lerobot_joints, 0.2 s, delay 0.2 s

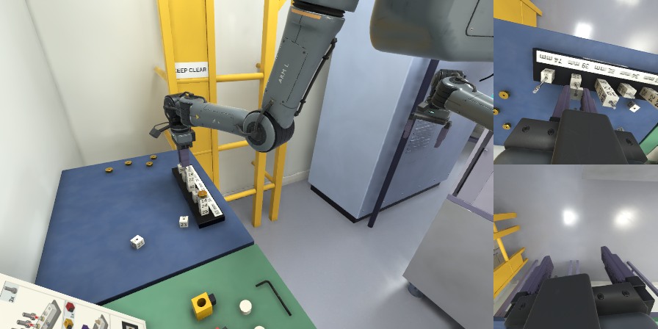R joints -20 8 5 125 32 -108 27, 300 -341 197, 0 0 -100, -87 -50 0, 94. L joints 9 7 39 80 -2 -92 -109, 397 535 105, 0 -1 -100, -95 -32 0, 23. Torso joints 669. Base. Camera -393 458 538, 85 -17 -50, -18 -98 3
{"right_j1.pos": -19.7, "right_j2.pos": 8.3, "right_j3.pos": 5.1, "right_j4.pos": 124.8, "right_j5.pos": 32.0, "right_j6.pos": -108.3, "right_j7.pos": 27.2, "right_grip.pos": 100, "left_j1.pos": 9.1, "left_j2.pos": 7.2, "left_j3.pos": 38.9, "left_j4.pos": 79.8, "left_j5.pos": -1.7, "left_j6.pos": -91.7, "left_j7.pos": -109.2, "left_grip.pos": 24, "t1.pos": 668.5, "forward.pos": 0.0, "left.pos": 0.0, "turn_left.pos": 0.0}

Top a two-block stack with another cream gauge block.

{"right_j1.pos": -19.7, "right_j2.pos": 8.3, "right_j3.pos": 5.1, "right_j4.pos": 124.8, "right_j5.pos": 32.0, "right_j6.pos": -108.3, "right_j7.pos": 27.2, "right_grip.pos": 100, "left_j1.pos": 8.9, "left_j2.pos": 7.3, "left_j3.pos": 38.5, "left_j4.pos": 78.9, "left_j5.pos": -1.9, "left_j6.pos": -90.3, "left_j7.pos": -109.2, "left_grip.pos": 0, "t1.pos": 668.5, "forward.pos": -0.1, "left.pos": 0.2, "turn_left.pos": 0.0}
